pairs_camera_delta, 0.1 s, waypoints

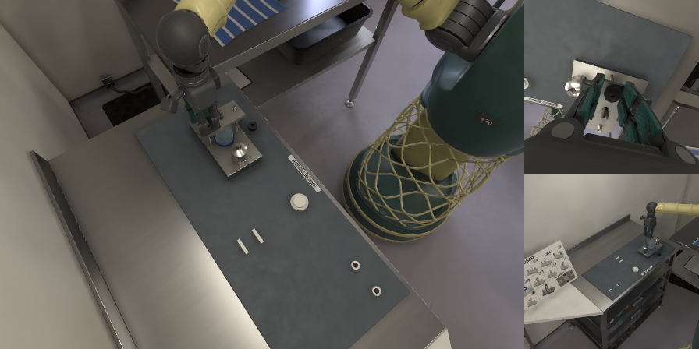R -135 -128 720, -2 43 90, -57 -75 34, 33. Camera 755, 2 -43 -90

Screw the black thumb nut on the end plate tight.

position x=+0 y=+0 z=+0 rotation rx=+0.0 ry=+0.2 rz=+0.3 grip=-33
